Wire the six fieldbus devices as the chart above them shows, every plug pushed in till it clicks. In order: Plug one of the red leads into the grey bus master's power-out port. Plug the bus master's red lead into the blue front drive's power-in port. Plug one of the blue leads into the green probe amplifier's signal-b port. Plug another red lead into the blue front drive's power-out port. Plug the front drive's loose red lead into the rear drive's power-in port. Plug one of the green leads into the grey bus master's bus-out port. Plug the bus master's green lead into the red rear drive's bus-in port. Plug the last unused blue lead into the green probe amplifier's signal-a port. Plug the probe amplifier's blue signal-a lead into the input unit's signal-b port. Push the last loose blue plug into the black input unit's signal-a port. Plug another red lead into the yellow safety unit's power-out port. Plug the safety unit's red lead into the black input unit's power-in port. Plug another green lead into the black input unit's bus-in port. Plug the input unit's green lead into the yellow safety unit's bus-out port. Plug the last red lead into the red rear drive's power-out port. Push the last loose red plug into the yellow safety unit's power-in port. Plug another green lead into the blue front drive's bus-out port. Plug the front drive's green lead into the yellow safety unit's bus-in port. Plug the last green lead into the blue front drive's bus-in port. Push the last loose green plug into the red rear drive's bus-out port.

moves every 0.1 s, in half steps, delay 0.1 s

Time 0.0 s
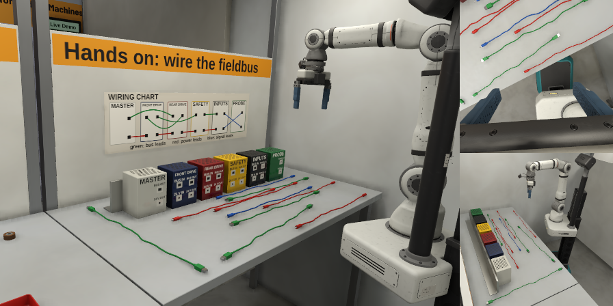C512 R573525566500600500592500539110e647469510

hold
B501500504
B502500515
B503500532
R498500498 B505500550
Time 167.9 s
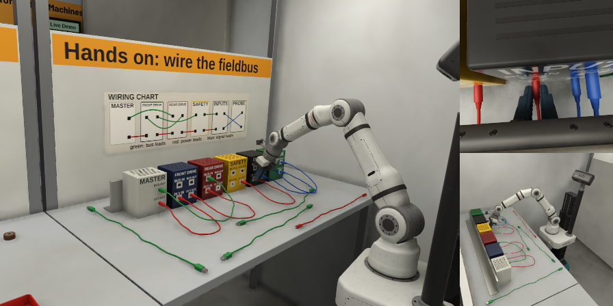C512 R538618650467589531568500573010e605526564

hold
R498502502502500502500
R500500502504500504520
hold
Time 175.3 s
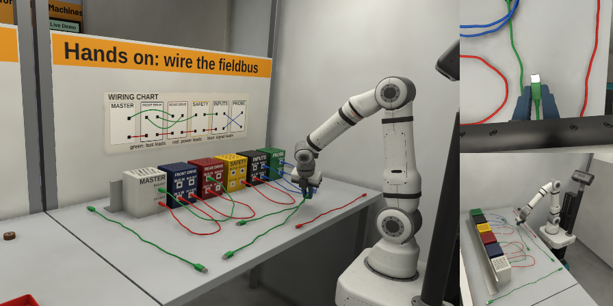C512 R585613596521588542589500455014e629505522

R467466546500464500500
R467472544500464500500
R467476544502462500500
R467480544502462500500
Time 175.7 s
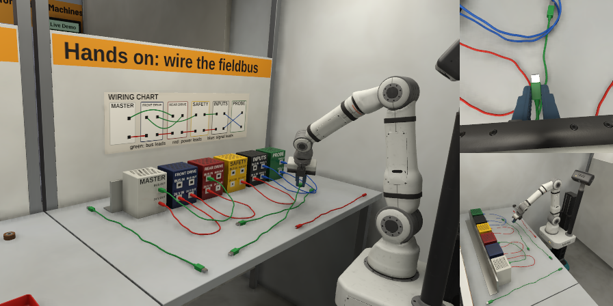C512 R578606606509589546598500482014e629505523

R467484544502464500500
R467486542500464500500
R469486542500464500500
R467486544500464500500
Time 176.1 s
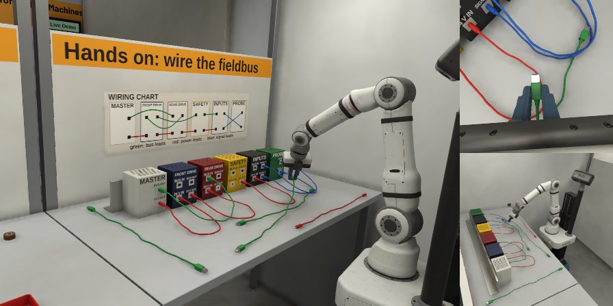C512 R571602615495588547600500510014e627506527

R467488544502462500500
R465490544502462500500
R465494544500464500500
R461498545500464500500
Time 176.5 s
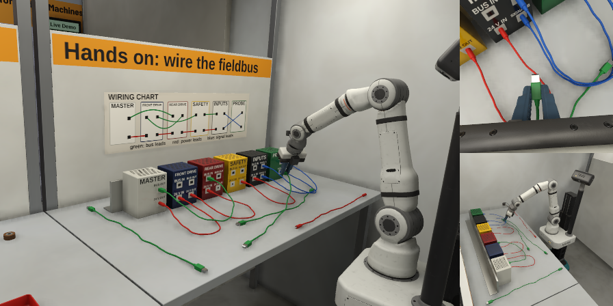C512 R563600625483588544593500537014e623508534

R458502547500462500500
R456506549500462500500
R454514549502464500500
R452520547502468500500
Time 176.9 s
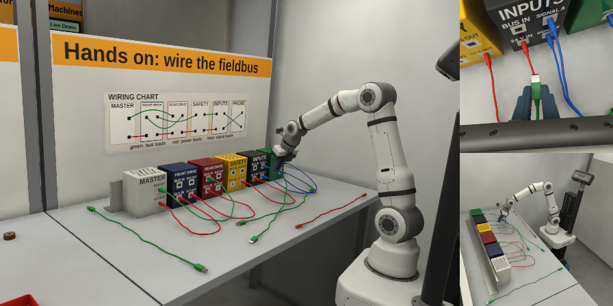C512 R553601635471588537579500561014e618512545

R455516541500476500500
R461510537500484500500
R470504528
R478502520
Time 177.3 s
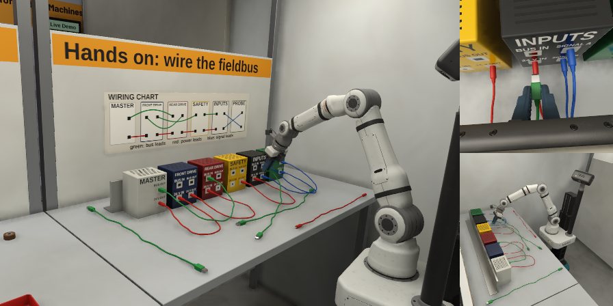C512 R544604644466588532568500573014e612518554

R489500511
hold
R500498498500498500500
hold
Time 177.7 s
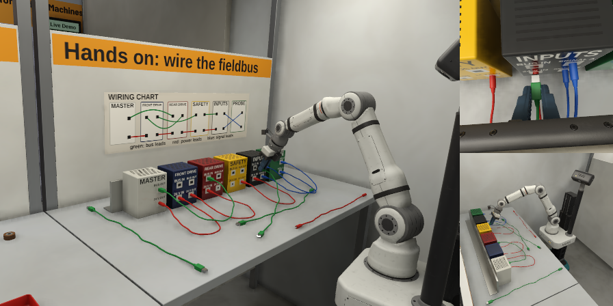C512 R542604646466588532568500573014e611519555

R500500500
hold
R496500506
R489500509
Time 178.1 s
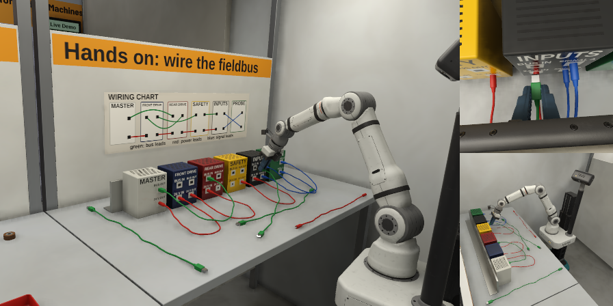C512 R541604646466588532568500573014e610519556

R485500513
R485498513
R485500513
R485500515
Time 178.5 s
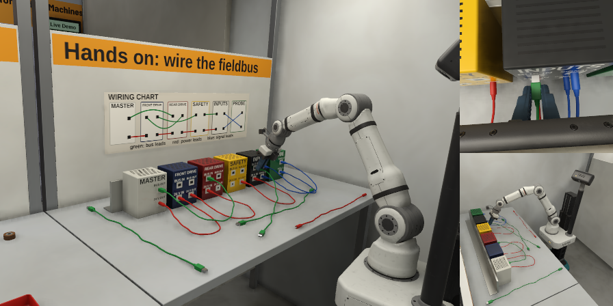C512 R539604649466589532568500573014e608521558

R485500515
R487500511502500502500
hold
R489500509
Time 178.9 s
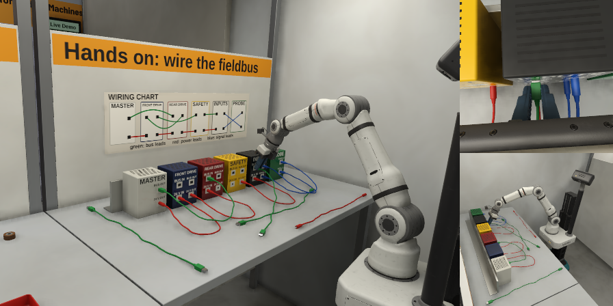C512 R537604650466589531568500573014e607522560

R491500507
R489500509
R487500511
hold
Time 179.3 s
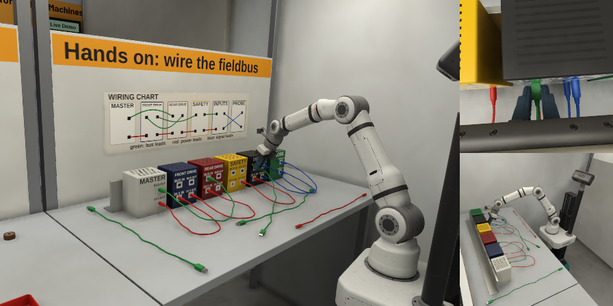C512 R537604650466589531568500573014e607523560

R485500513
hold
hold
R498502502502500502500
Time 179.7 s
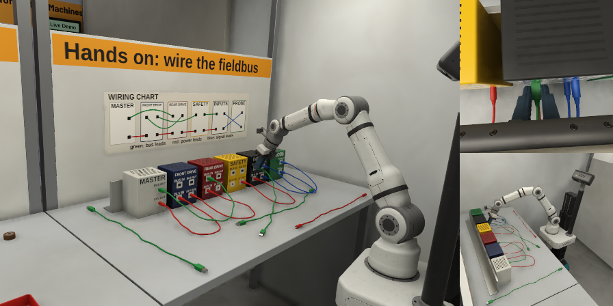C512 R537604650467589530568500573014e607523561

R498500502504500504516
hold
hold
hold
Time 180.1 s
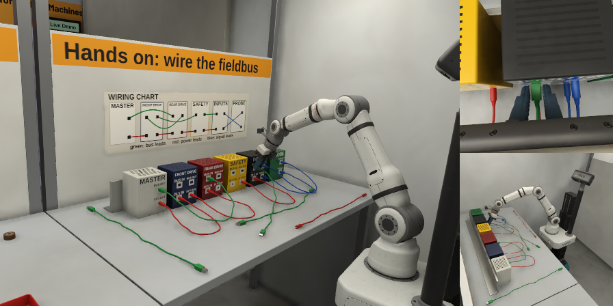C512 R537604651465588532568500573028e607522560

R500500498
hold
R502496498
R509482491
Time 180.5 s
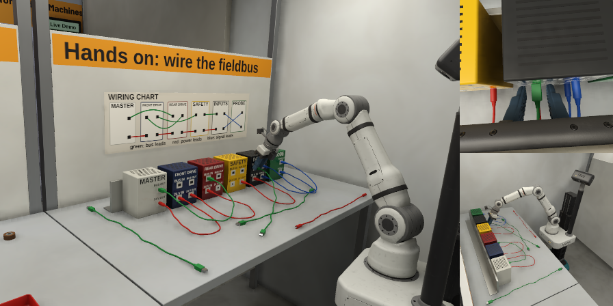C512 R537604650465588532568500573030e607522559

R518466479
R521460457500492500500
R519464437500482500500
R510478417500474500500
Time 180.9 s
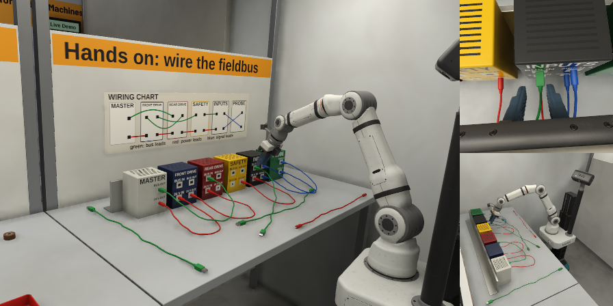C512 R541597642463588530563500578030e613516552

R503492404500468498500
R499502406500464498500
R497508412498462500500
R494512415498462500500
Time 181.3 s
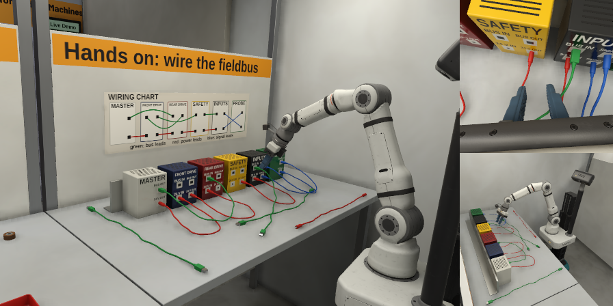C512 R541597621457588520541500591030e618510541

R496512419500462500500
R496512423500464500500
R496512425498464500500
R495512427498462500500
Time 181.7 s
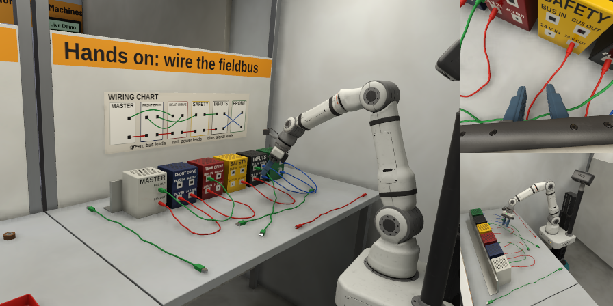C512 R540599604453588507514499599030e621508535

R497510430498462500500
R495510429500464500500
R495510429500464500500
R495510431500464500500
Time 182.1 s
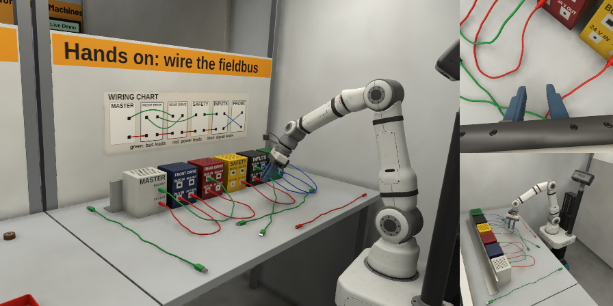C512 R539602588453588494486499599030e622507531

R497510432498462500500
R497510432498462500500
R495508431500464500500
R495510429500464500500
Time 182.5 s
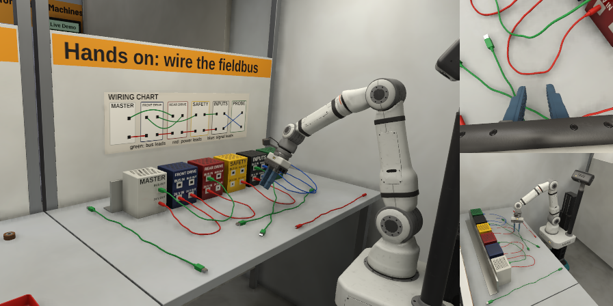C512 R538604573457588481459499591030e622507529

R495510429500464500500
R495510427500464498500
R496512425498462498500
R496512425498462500500
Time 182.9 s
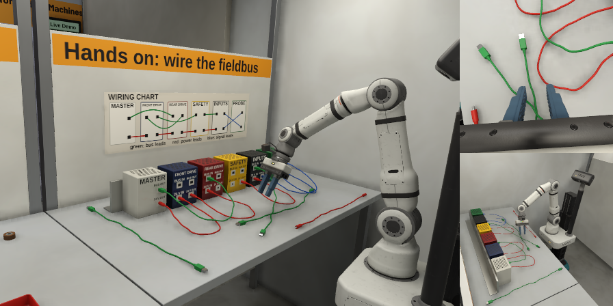C512 R537606557464588470435500576030e621506526

R496514423500464500500
R496516417500464500500
R496520415498464500500
R494524419498466500500
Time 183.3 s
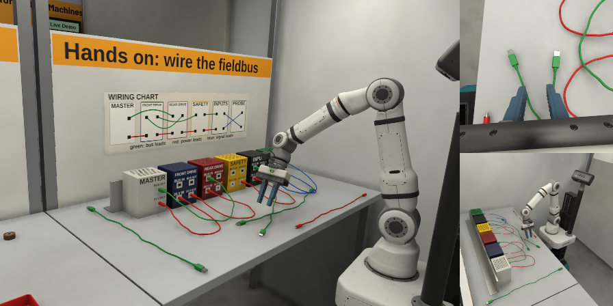C512 R537610540474588461417500555030e619507524

R494528421500468500500
R497532434500474500500
R498534450500480500500
R498534470498486502500
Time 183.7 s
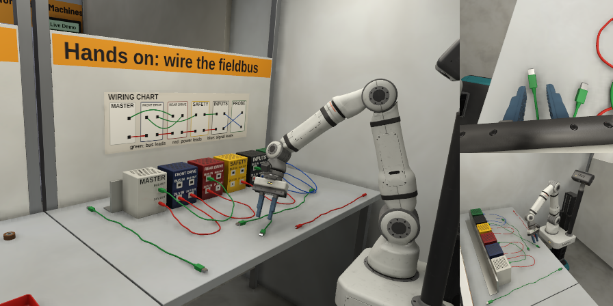C512 R536617525483589457407500537030e614508523

R499532482498492502500
R500520494
hold
R500498500
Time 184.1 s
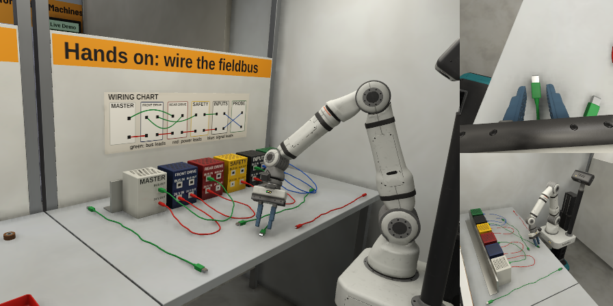C512 R536622523484588456406500534030e610509523

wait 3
R500502500
R500506498
R500510498
R500512498
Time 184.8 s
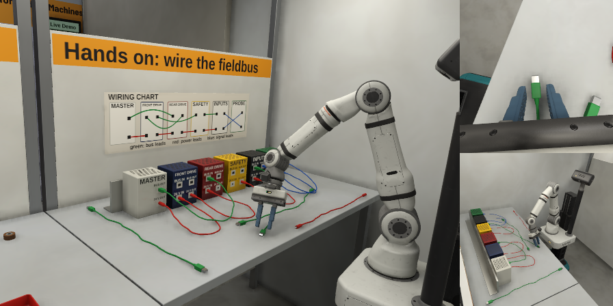C512 R536622523484588456406500534030e610509524

R502512498
R502510500
R500510500
R500508500
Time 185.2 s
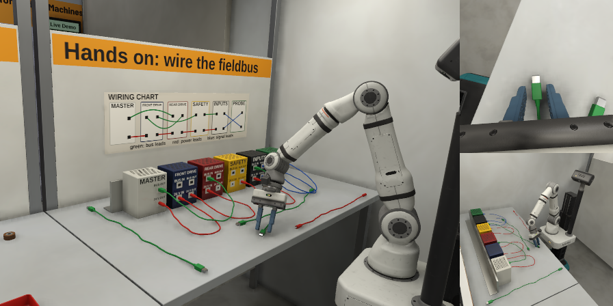C512 R536625522484588456406500534030e608510524

R500506500
R500506500
R500500500
hold
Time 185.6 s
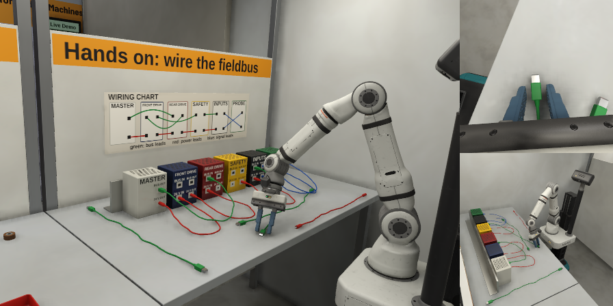C512 R536626522484588456406500534030e608510524

hold
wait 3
R500500500500500500470
hold
hold
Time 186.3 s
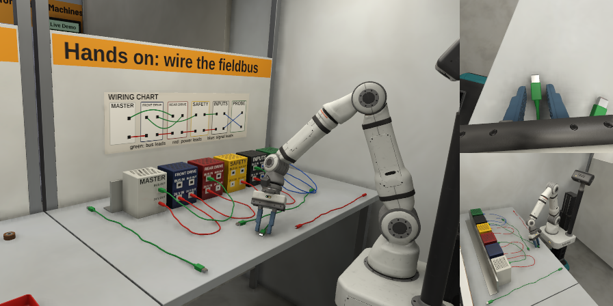C512 R536626522484588456406500534027e608510524

hold
hold
hold
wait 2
R502480504500502500500
